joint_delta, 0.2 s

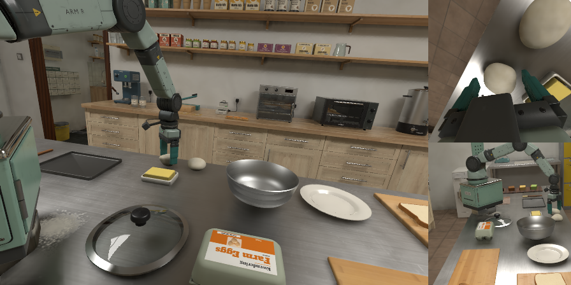R joints -29 65 2 80 -3 35 32, 489 250 34, 0 0 -100, 0 -100 0, 94. Camera 177 -503 353, 56 78 -29, 83 -56 8

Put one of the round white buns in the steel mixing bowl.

R499519499492500487500500
